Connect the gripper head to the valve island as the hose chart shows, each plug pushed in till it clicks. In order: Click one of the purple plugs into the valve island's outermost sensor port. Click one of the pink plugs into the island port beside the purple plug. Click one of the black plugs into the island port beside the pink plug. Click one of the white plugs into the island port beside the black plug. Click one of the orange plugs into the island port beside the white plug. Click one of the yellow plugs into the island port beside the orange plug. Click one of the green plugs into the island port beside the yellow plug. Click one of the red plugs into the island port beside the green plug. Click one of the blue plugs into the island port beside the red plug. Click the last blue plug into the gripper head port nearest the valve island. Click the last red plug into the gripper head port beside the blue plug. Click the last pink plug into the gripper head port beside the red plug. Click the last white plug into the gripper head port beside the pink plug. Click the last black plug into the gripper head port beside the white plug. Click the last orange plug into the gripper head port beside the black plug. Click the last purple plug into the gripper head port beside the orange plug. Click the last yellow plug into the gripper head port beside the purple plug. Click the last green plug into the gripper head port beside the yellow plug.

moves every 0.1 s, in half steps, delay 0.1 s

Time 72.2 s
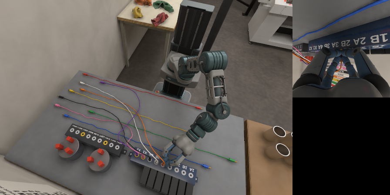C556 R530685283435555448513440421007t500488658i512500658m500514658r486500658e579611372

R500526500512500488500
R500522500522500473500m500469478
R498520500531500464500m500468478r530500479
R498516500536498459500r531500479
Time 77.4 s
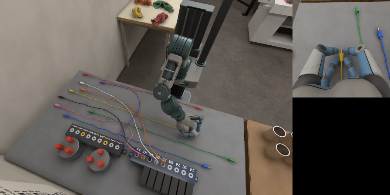C556 R574696322563574476426547453026t500478657i522500657m500523657r478500657e543603387

Rt500505500i496500500m500496500r505500500
Rt500505500i496500500m500495500r505500500
Rt500505500i496500500m500495500r506500500
Rt500505500i496500500m500494500r506500499
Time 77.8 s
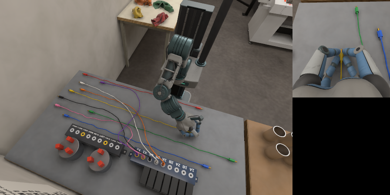C556 R574696322562574476426547453015t500485658i517500657m500519658r482500658e543603387

Rt500505500i496500500m500493499r508500499
Rt500505500i496500501m500492499r509500499
Rt500505500i495500500m500491498r509500498
Rt500505500i494500500m500490498r511500498
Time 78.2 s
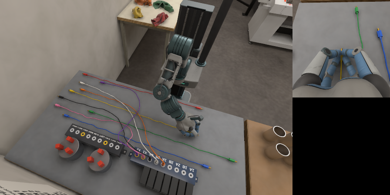C556 R574696322562574476426547453009t500490658i513500658m500518660r484500661e543603387

Rt500504499i493500499m500489497r510500497
R502500500i495500498r509500496
Rt500505497i494500497m500489495r512500494
R502500498t500503498i496500497m500490495r510500495
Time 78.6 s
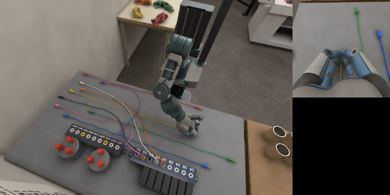C556 R574695322562574476426547453006t500491659i512500659m500517661r485500661e543603387

Rt500499499i498500498m500495497r505500497
Rt500496499i500500498m500497497r502500497
R500502500i500500499
Ri500500499m500496497r504500496
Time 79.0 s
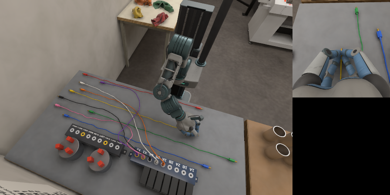C556 R574695322563574476426547453008t500489658i513500658m500516659r485500660e543603387

R500500500m500495497
R500494500i499500500m500494497r505500497
R498488500i499500500m500493497
R498478500r506500497
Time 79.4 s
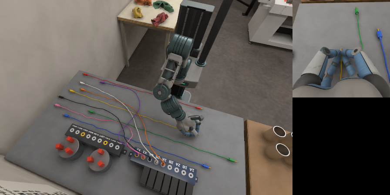C556 R574695322562574476426547453009t500487658i513500658m500515658r485500658e543603388

R498470502m500492497r507500497
R498464502r507500496
R498466502m500491496r508500496
R498478500r509500496
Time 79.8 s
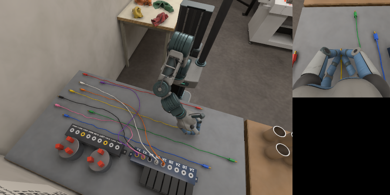C556 R574688322562574476425547453008t500487658i513500658m500515659r485500658e544601391

Rm500490496
Rm500490495r510500495
Rm500489495r511500495
hold
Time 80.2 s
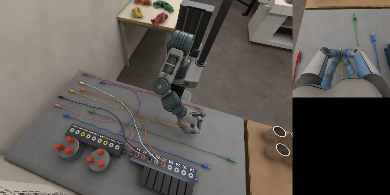C556 R574686322562574476426547453008t500487658i513500658m500515659r485500659e544600391

R497492495499498506500m500489494r512500494
R488478486498494514500m500488494r513500494
R481466475496488528500
R475462466494482542500m500487494r514500494
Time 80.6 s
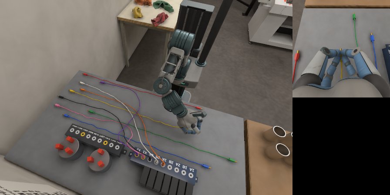C556 R572684321558578477424542450008t500487658i513500658m500515659r485500659e547600392

R472464459491478551500m500487493r514500493
R470468457490478555500m500486493r515500493
R470472455490478555500m500486492
R472476456490478555500t500501500m500485492r515500492
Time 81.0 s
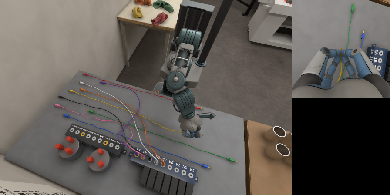C556 R565677312530593479423510437008t500487658i513500658m500515659r485500659e556598392

R472480457490478557500r516500492
R472484459490476557500m500484491r516500491
R472486457490476557500
R472492457492478557500r517500491
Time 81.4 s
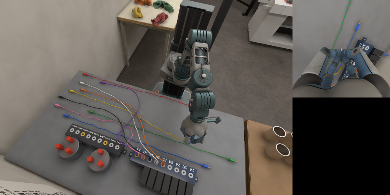C556 R558674303498597474438478425007t500488658i513500658m500515659r486500659e567599390

R472494459491478559500m500483491
R470498459489478559500m500483490r517500490
R468500459489478559500m500482490r518500490
R466506459489478559500
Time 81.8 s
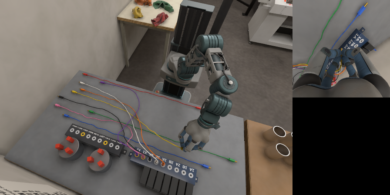C556 R550672294466587465464453419007t500488658i513500658m500514658r486500659e577602385

R466512459489476559500m500481490
R466518459490478557500m500481489r519500489
R467524461493482547500
R472528468495486534500m500480489
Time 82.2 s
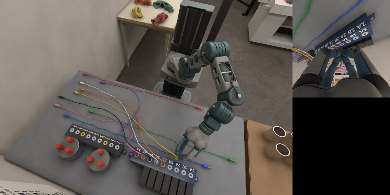C556 R543674285442566452499441420007t500488658i513500658m500515658r486500659e582607378

R475530476495492520500r520500488
R482530485497496510500m500479488
R489524490
Rm500478487r521500487
